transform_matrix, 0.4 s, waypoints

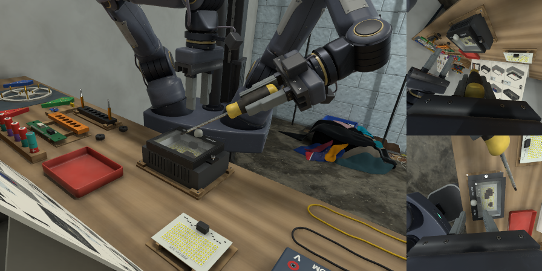R 412 89 962, 0 -1 -100, 94 -33 0, 39. L 482 216 1001, 29 -82 -50, 80 49 -34, 29. Base. Camera 978 285 1163, -86 -27 -43, -32 94 5
right matrix: 0.335 0.942 -0.002 0.412 0.942 -0.335 -0.009 0.089 -0.009 0.001 -1.000 0.962; gripper: 0.039
left matrix: -0.526 0.799 0.291 0.482 0.298 0.494 -0.817 0.216 -0.796 -0.343 -0.498 1.001; gripper: 0.029
base: 0.000 0.000 0.000

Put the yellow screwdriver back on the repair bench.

right matrix: 0.326 0.945 -0.004 0.411 0.945 -0.326 -0.001 0.096 -0.002 -0.003 -1.000 0.929
left matrix: -0.396 0.629 0.669 0.451 -0.144 0.677 -0.722 0.249 -0.907 -0.382 -0.178 0.946; gripper: 0.000
